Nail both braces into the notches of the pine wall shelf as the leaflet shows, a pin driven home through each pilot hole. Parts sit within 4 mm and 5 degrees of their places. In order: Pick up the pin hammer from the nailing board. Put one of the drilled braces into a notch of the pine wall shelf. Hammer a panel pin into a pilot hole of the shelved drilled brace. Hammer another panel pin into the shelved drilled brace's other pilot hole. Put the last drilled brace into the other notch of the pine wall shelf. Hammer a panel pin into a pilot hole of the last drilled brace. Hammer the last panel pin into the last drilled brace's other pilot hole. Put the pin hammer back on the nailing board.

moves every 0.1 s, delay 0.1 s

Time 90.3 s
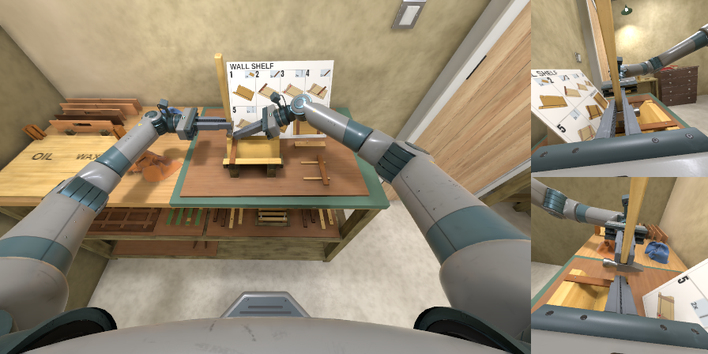C552 R471623394410544499499500600001e588592330 L471608394600501501501500400015e385603310 E500552

L503498499
L502501499
L501504499500500501500
L501506499
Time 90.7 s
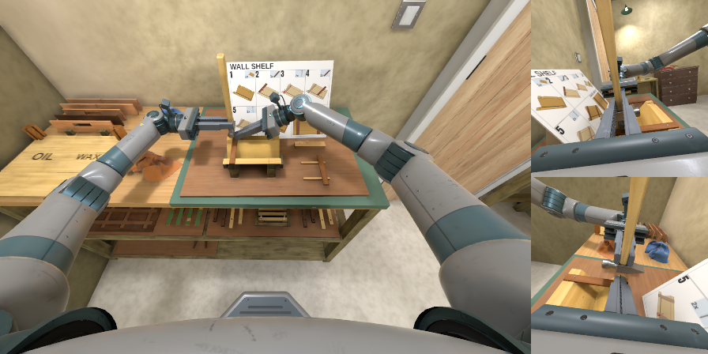C552 R471623394411545499499500600001e588591330 L472608395600501501501500400015e386603310 E500552

L500507498
L500507498
L500506498500500501500
L500506499
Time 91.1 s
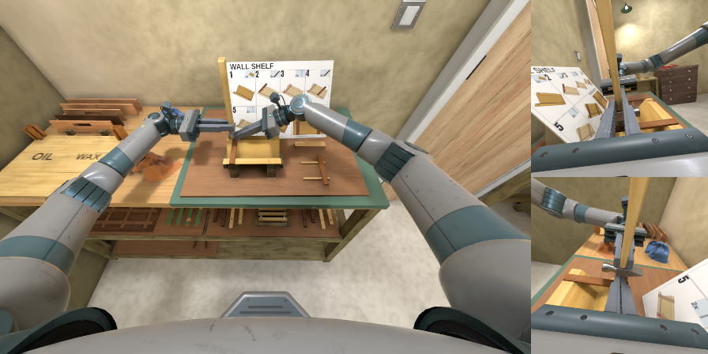C552 R471623394411545499499500600001e588592330 L472610395600502501501500400015e386604310 E500552

hold
hold
hold
hold
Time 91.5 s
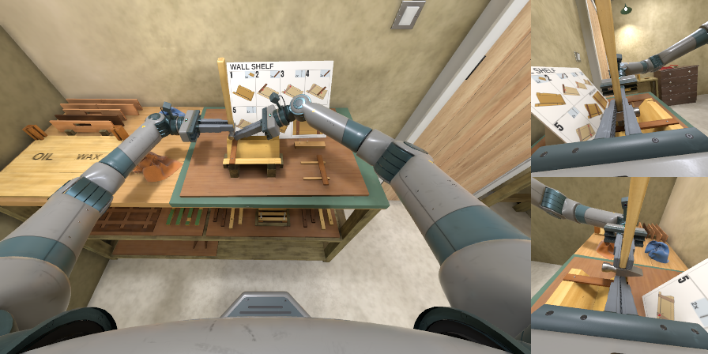C552 R471623395411545499499500600001e588592331 L472610395600501501501500400015e387604311 E500552

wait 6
L501502499500500501500
L501499499
L501496499500500500500
L501493499
hold
hold
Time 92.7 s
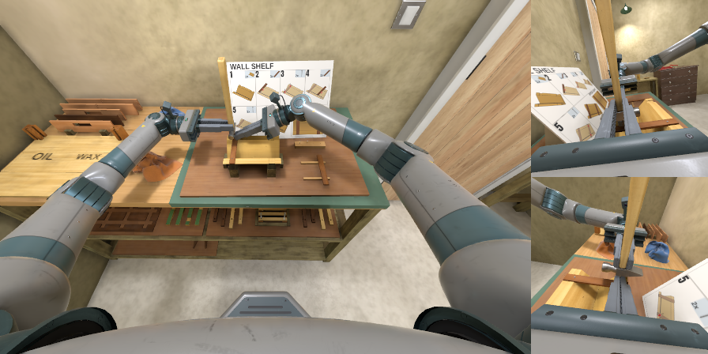C552 R471623394411545499499500600001e588592330 L472610395600501501501500400015e387604310 E500552

hold
hold
hold
L502500499
L503502499
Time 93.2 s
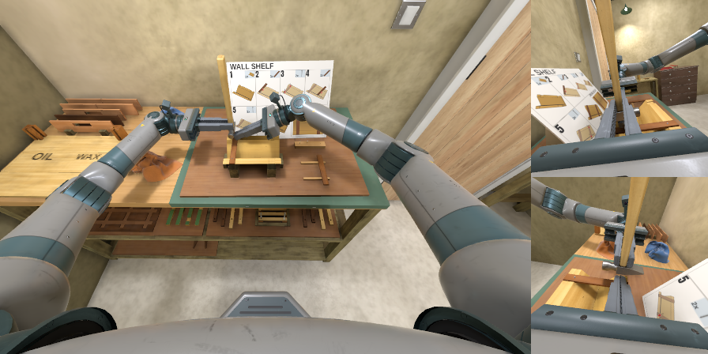C552 R471623394411545499499500600001e588592330 L472609395600501501501500400015e386603310 E500552

L503503499500500501500
L501504498
L500504499
L500504499
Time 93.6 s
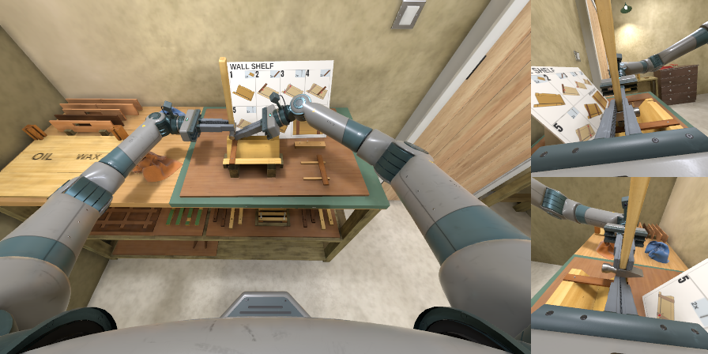C552 R471623394411545499499500600001e588592330 L473610395600502501501500400015e387604310 E500552

L500505499
hold
hold
hold
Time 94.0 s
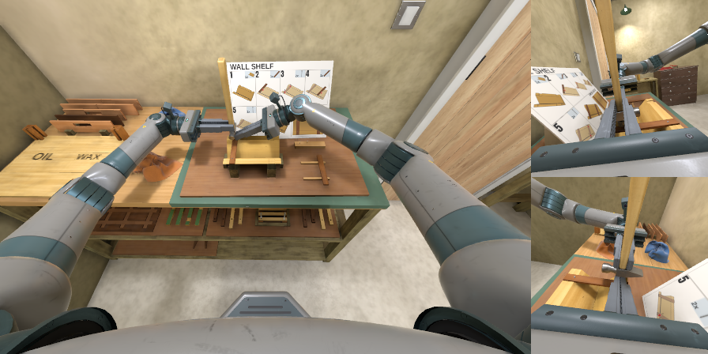C552 R471623395411545499499500600001e588592331 L473610395600501501501501400015e387604311 E500552

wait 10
L501499499
L500494500499499501500
L494491502
R502499499 L487489505500499499500
R506495499 L479491508501498499500
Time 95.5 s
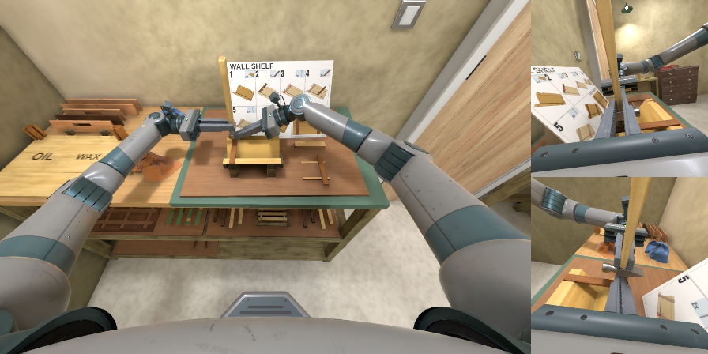C552 R471623394411545499499500600001e588591330 L472610395600502502502500400015e386603310 E500552

R513490498500501499500 L474495510
R521487494499507495500 L475498509500498499500
R526486488497513490500 L479499507500498499500
R527489483495518486500e545450500 L488499504
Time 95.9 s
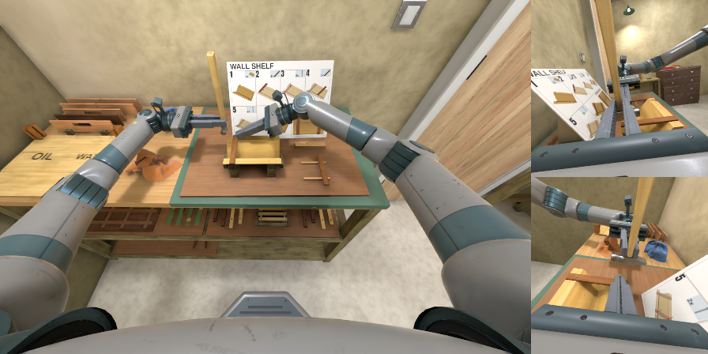C552 R475621394411546501501501600001e592590330 L464608398600501504504500400015e386601311 E500552

R527491479494520485500
R527493478493521484500
R527494478493522484500
R527494478493523484500e513453501
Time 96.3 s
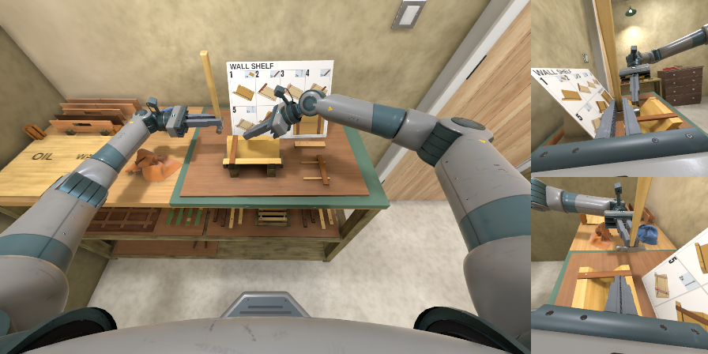C552 R483618388423561516524504597001e607571330 L460608400600500505505500400015e385601311 E500552

R529494476493524483500e506463501
R532494475492526481500
R533493474491527481500
R533496474490528482500
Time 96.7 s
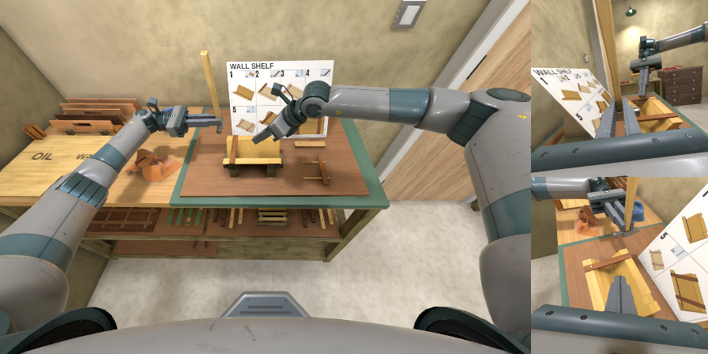C552 R493617380443576530550504586001e611556330 L461608400600500505505500400015e385601311 E500552

R532504473487528484500
R532512474485528486500
R532519473483528489500e488493506 Le504500504
R531522473482528491500e491497504
